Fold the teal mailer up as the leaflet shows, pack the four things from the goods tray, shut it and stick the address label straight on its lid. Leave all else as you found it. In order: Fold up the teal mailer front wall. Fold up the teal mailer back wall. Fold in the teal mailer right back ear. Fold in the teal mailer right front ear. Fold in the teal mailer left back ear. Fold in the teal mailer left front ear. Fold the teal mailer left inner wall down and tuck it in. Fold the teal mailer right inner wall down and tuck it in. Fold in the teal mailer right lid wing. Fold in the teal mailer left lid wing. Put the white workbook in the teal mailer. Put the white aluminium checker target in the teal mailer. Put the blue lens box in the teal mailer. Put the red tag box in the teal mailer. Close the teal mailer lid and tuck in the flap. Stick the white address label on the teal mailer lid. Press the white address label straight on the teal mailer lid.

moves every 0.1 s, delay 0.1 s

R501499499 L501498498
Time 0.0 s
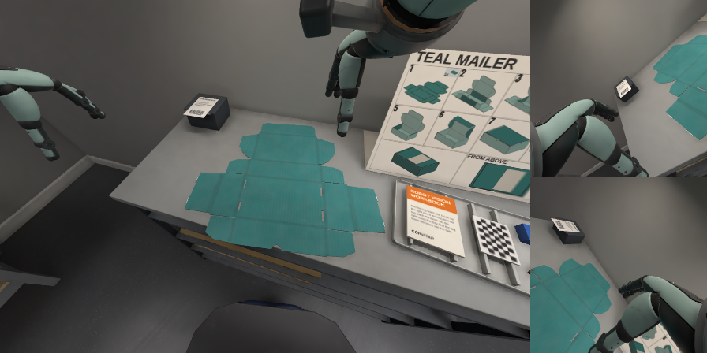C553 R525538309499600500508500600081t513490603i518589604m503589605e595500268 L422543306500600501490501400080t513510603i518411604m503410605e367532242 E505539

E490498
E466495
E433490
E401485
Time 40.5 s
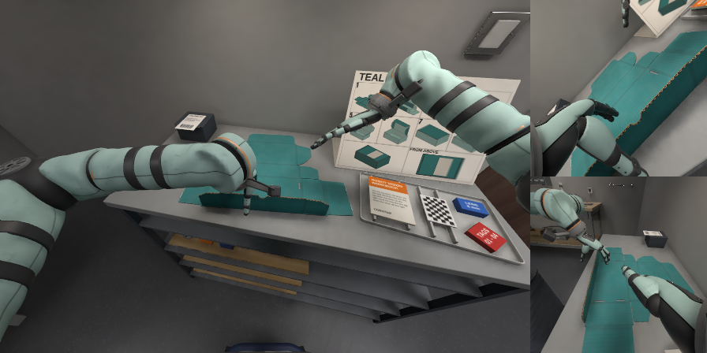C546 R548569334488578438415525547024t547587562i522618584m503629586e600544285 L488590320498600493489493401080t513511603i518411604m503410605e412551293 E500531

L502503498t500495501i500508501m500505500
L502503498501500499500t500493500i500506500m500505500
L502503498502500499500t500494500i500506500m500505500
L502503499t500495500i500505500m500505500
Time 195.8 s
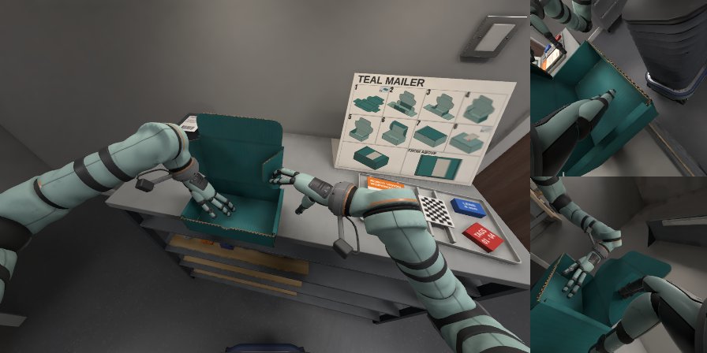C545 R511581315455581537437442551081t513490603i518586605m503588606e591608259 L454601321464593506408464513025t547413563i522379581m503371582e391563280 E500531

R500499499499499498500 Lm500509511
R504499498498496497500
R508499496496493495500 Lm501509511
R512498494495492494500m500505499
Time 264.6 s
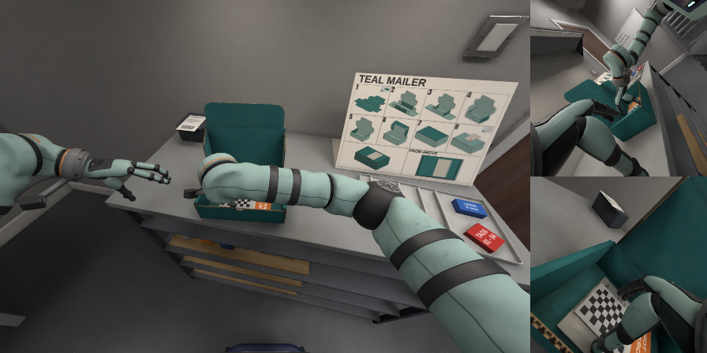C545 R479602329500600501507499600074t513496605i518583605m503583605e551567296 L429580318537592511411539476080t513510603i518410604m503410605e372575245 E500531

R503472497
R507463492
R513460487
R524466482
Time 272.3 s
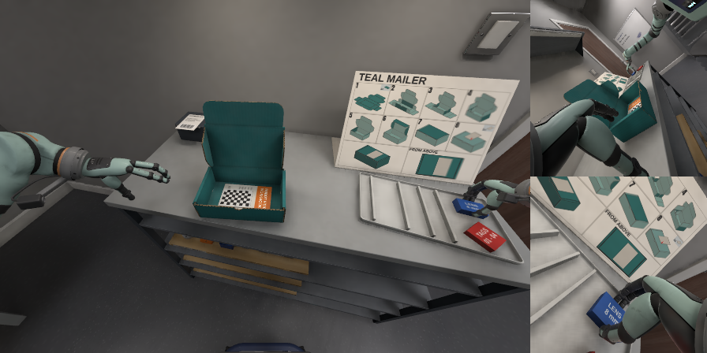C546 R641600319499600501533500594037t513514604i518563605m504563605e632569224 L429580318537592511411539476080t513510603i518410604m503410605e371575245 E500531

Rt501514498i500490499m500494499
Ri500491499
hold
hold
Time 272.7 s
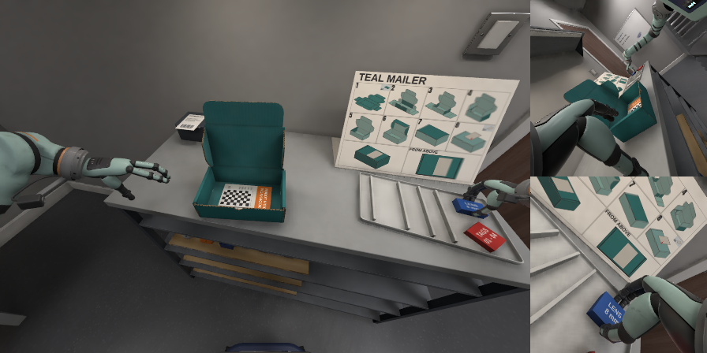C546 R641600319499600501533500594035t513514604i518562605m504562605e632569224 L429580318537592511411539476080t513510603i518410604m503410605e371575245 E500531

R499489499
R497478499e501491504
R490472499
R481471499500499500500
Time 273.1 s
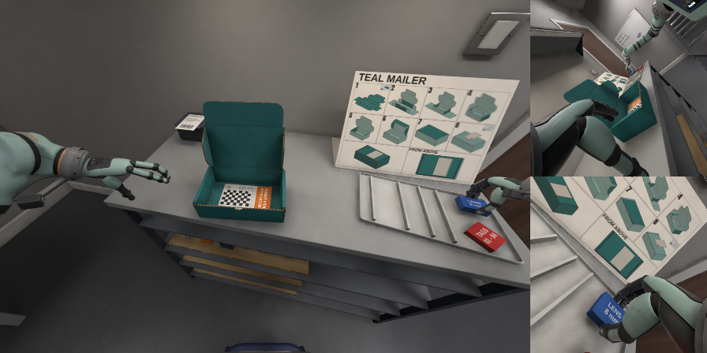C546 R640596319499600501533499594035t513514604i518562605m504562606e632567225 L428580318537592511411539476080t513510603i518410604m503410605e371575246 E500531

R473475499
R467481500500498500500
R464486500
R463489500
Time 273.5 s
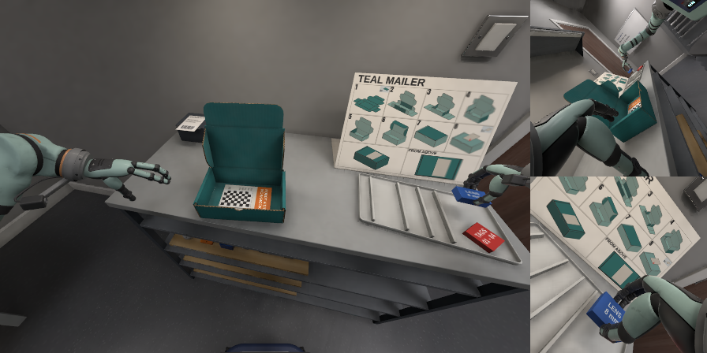C545 R629587320500600501532499595035t513514604i518562605m504562606e633560226 L429580319537592511411539476080t513510603i518410604m503410605e371575246 E500531

R462490500500499501500e499485511
R461492500500498501500
R462493500
R462495501500498501500
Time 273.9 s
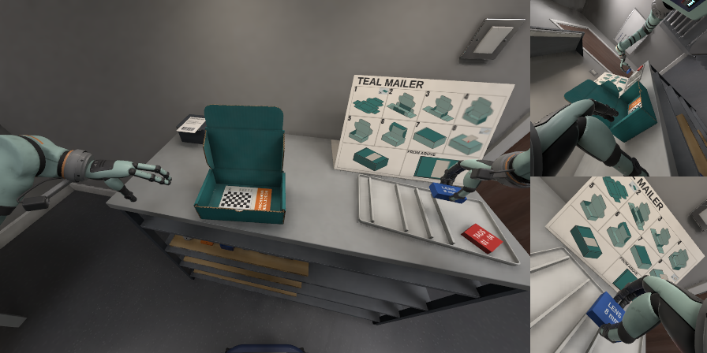C545 R612584321500600501530499595035t513514604i518562605m504562606e633553231 L429581319537592511411539476080t513510603i518410604m503410605e372576246 E500531

R462495501
R462495501500498500500
R462495501500497500500
R462495501
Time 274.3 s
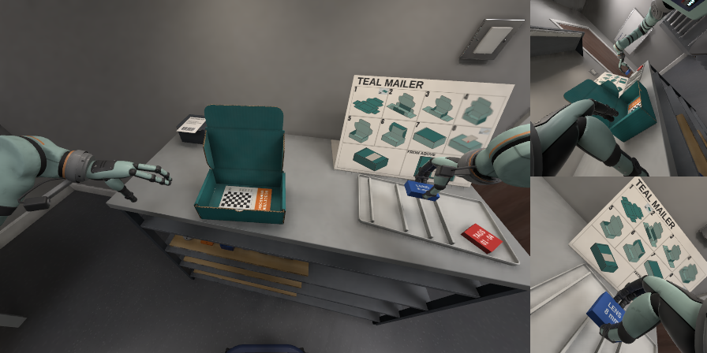C545 R595583322500600500528500596035t513514604i518562605m504562606e632548239 L429582319537592511411539476080t513510603i518410604m503410605e372576246 E500531

R462495501500498501500
R462495501500498501500e488515533
R461496501500498501500
R461496501
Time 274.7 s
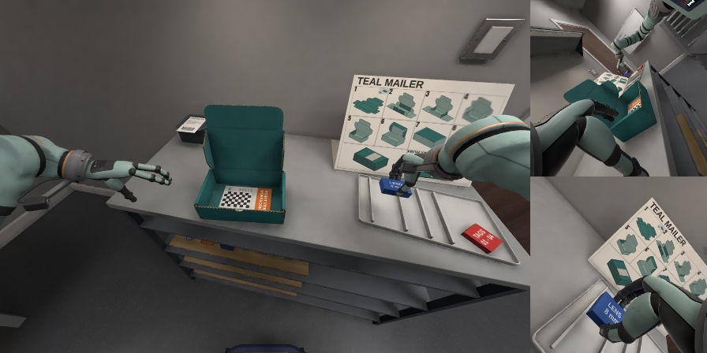C545 R578581323500600500525500597035t513514604i518562605m504562606e627552252 L429581319537592511411539476080t513510603i518410604m503410605e372576246 E500531

R462496501501498500500
R462497500
R462497500500498501500
R462498500500497501500
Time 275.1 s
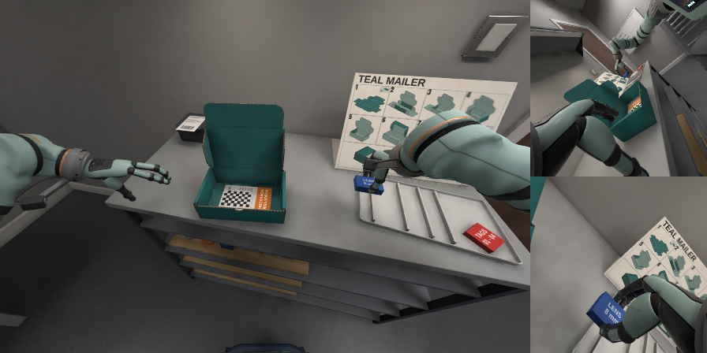C545 R561579323500600501523499597035t513514604i518562605m504562606e619553266 L429581318537592511411539476080t513510603i518410604m503410605e372575246 E500531

R463499499500497501500e475503528
R463499497500497501500
R463499495500497500500
R463497494500497500500e471498523
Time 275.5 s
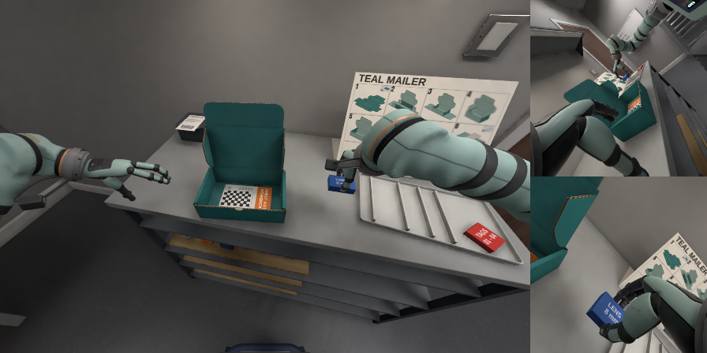C546 R544579323499600500519500598035t513514604i518562605m504562606e609553278 L429580318537592511411539476080t513510603i518410604m503410605e372575245 E500531

R463498493500497501500
R463499492500496501500
R463499493500496500500
R463498496500497501500e467498517
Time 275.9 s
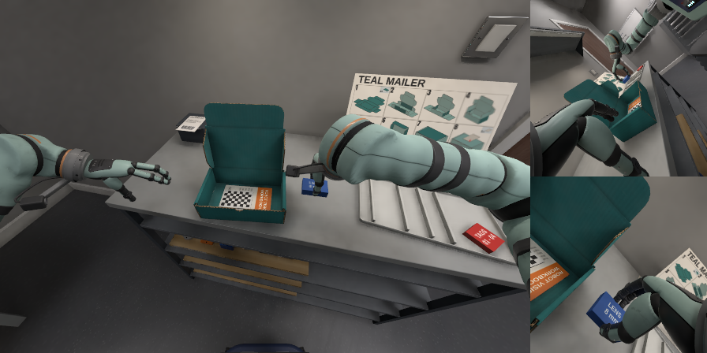C545 R527579321500600500514500599035t513514604i518562605m504562606e596551288 L429581318537592511411539476080t513510603i518410604m503410605e372575246 E500531

R462498498500497501500
R463500501500497501500
R464502504500497501500e465510511
R467506508501497501500
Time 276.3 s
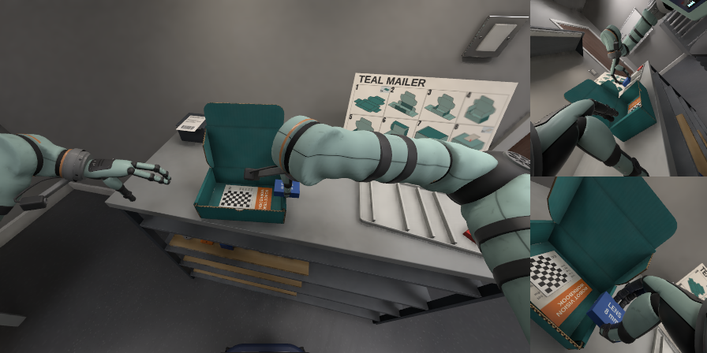C545 R510580320500600500510500600035t513514604i518562605m504562606e581548295 L429581318537592511411539476080t513510603i518410604m503410605e372575245 E500531

R476515513
R486524516
R495528512
R500528506e497531495
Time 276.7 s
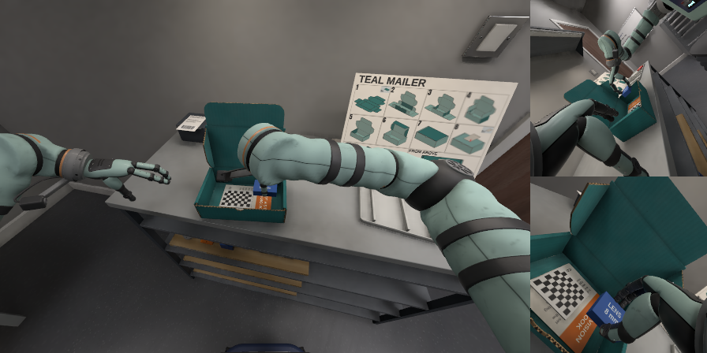C545 R499587326500600500507500600035t513514604i518562605m504562606e570557297 L429581318537592511411539476080t513510603i518410604m503410605e372575245 E500531

R501524501
R502517499
R502508499500500500500
hold
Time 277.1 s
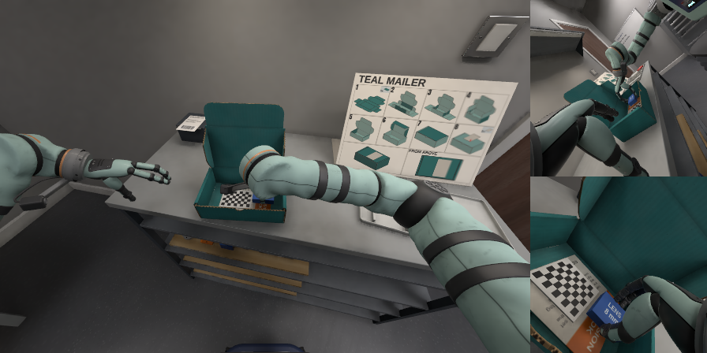C545 R498597328499600500507500600035t513514604i518562605m504562606e570567296 L429581318537592511411539476080t513510603i518410604m503410605e372575245 E500531

R501499499
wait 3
R502498499
hold
R502498499
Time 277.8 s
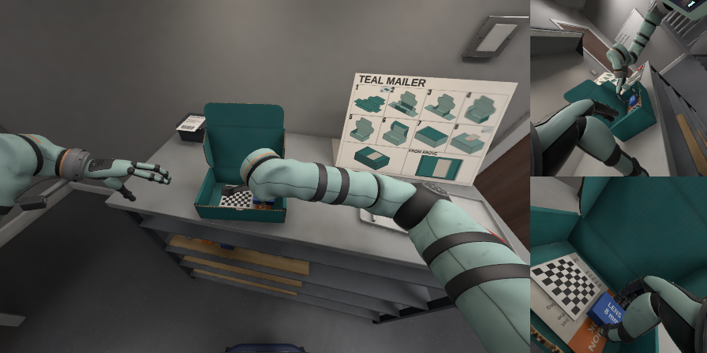C545 R499598328499600500507500600035t513514604i518562605m504562606e570567295 L429581318537592511411539476080t513510603i518410604m503410605e372575245 E500531

hold
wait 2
R501500499
R501501499
R501502498
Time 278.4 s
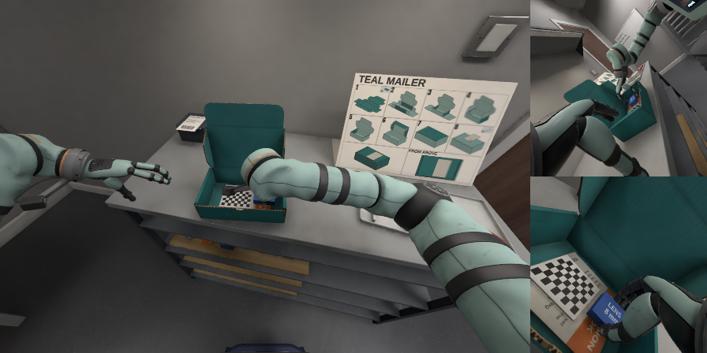C545 R499599328499600500507500600035t513514604i518562605m504562606e570568295 L429581318537592511411539476080t513510603i518410604m503410605e372575245 E500531

R500502498
R500502499
R501502499
R501498499
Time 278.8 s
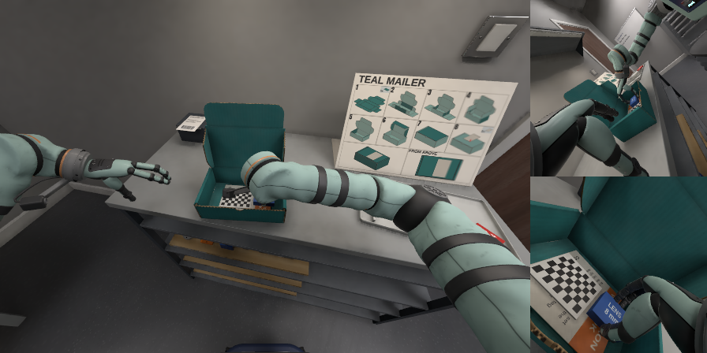C545 R499600328499600500507500600035t513514604i518562605m504562605e570569295 L429581318537592511411539476080t513510603i518410604m503410605e372575245 E500531

R501498499
hold
hold
hold
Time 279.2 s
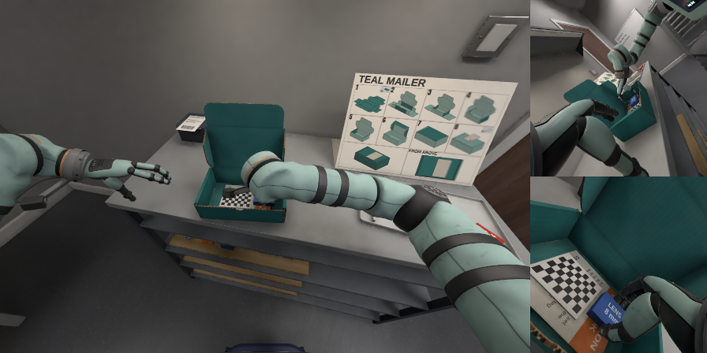C545 R499600328499600500507500600035t513514604i518562605m504562605e570568295 L429581318537592511411539476080t513510603i518410604m503410605e372575245 E500531

hold
Rt500512498i499492498
Rt500505499i499497499m500498499
Rt500499500i500501500m500501500
Rt500499500
Rt500499500i501502500m500502500
Rt500498500i500502500m500503500
Rt500496500i500505500m500505500
Rt500491500i500510500m500510500
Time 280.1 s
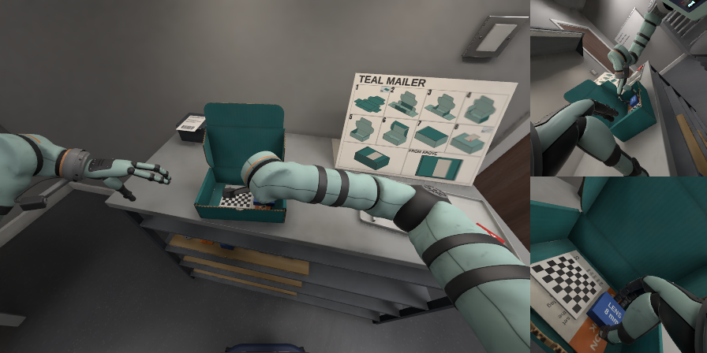C545 R499600328499600500507500600040t513512604i518564605m503564605e570568295 L429581318537592511411539476080t513510603i518410604m503410605e372575245 E500531

Rt500487500i500514500m500514500
Rt500491500
Rt500495500
hold
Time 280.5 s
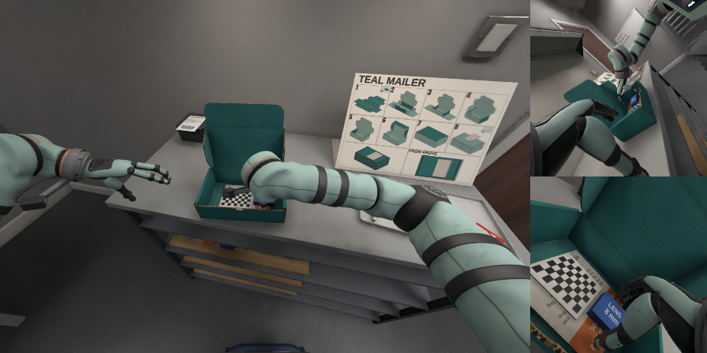C545 R499600328499600500507500600065t512500605i518578605m503578606e570568295 L429581318537592511411539476080t513510603i518410604m503410605e372575245 E500531

hold
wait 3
R501486498
R502473497
R504464491
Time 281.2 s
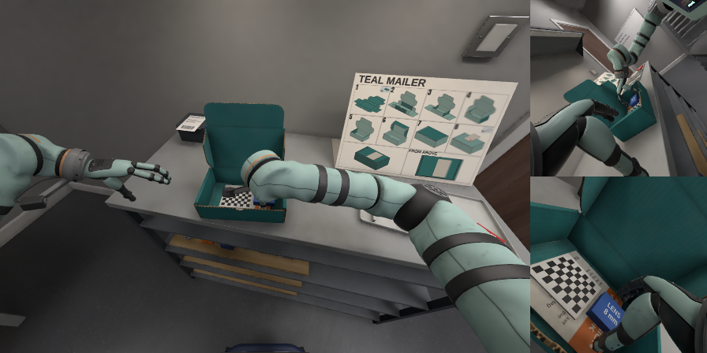C545 R499598328499600500507500600068t512499605i518579605m503580605e570567295 L429581318537592511411539476080t513510603i518410604m503410605e372575245 E500531

R508461483
R518469477500498500500
R530480475500496500500
R540488480499496500500e539497488
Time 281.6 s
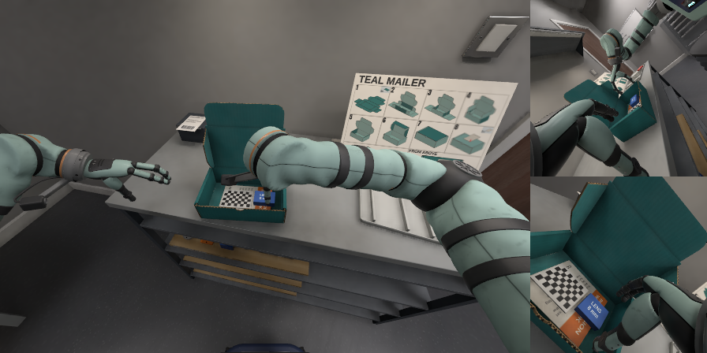C545 R503584322499600501506499600068t512499605i518579605m503580605e575554297 L429581318537592511411539476080t513510603i518410604m503410605e372575245 E500531

R546494487499496499500
R548498494499495499500
R549500499499494500500e545522473
R549500502500493500500
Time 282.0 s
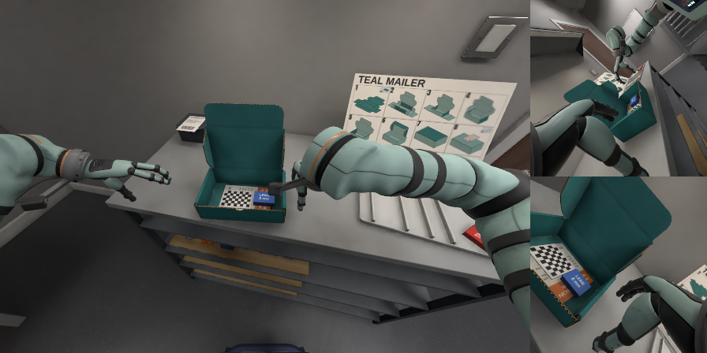C545 R521581316499600501498499600068t512499605i518579605m503580605e594555289 L429581319537592511411539476080t513510603i518410604m503410605e372575246 E500531

R549500502500494499500
R549500502500494499500e535517463
R548501501500494499500
R548502500500494499500e528514460
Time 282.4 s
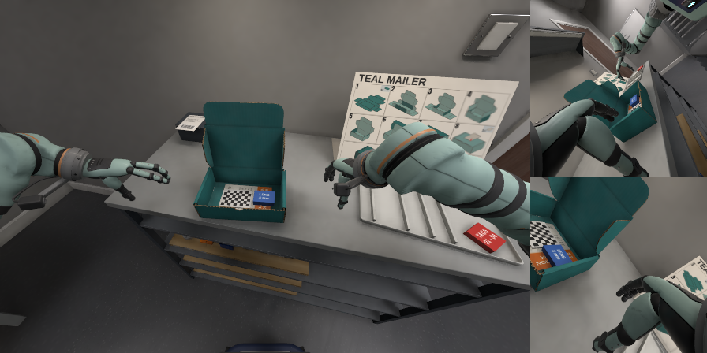C546 R543581317499600500488499599068t512499605i518579605m503580605e612563273 L429580318537592511411539476080t513510603i518410604m503410605e372575245 E500531

R547501499500494499500
R547501497500495500500e521509460
R547501494500495500500
R547502491500496499500e513511462
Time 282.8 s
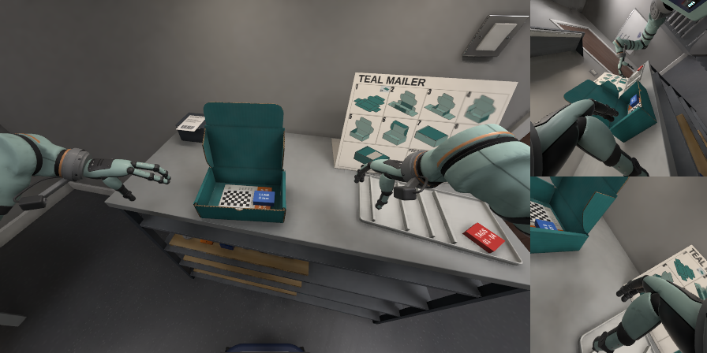C545 R563582317498600500479499598068t512499605i518579605m503580605e624568255 L429580318537592511411539476080t513510603i518410604m503410605e372575246 E500531

R546502489500496499500
R545503487500495499500e505516467
R545503486499495499500
R545504486499496499500e500516474
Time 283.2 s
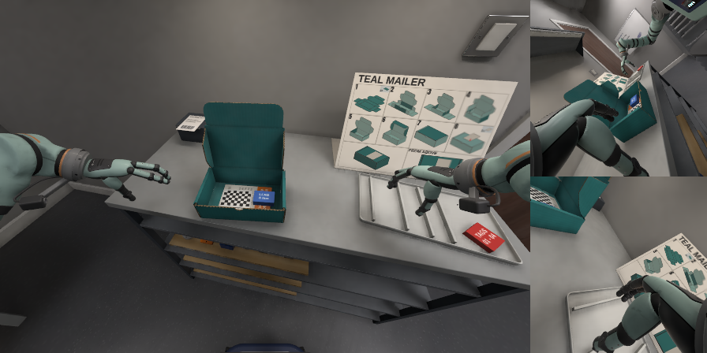C545 R584583313498600501472499596068t512499605i518579605m503580605e629574237 L429580318537592511411539476080t513510603i518410604m503410605e372575246 E500531

R545504487499496499500
R544504487499495499500
R544505487500495499500e496512485
R544508487500496499500
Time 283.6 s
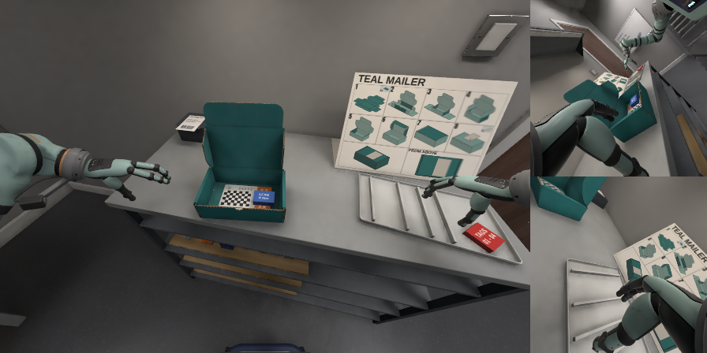C545 R604585307499600500465499594068t512499605i518579605m503580605e629580226 L429580319537592511411539476080t513510603i518410604m503410605e371575246 E500531

R543511488499496499500e496510492
R539512489499496500500
R534511491499496500500
R527509492499497499500
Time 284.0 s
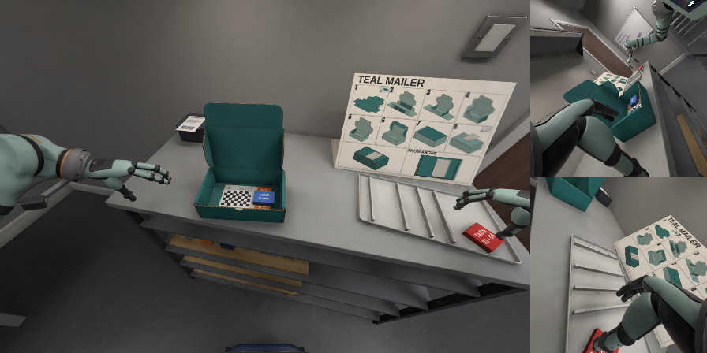C545 R623590302499600501459499591068t512499605i518579605m503580605e627585221 L429581319537592511411539476080t513510603i518410604m503410605e372575246 E500531

R519507493e497505502
R510504496
hold
R500499499
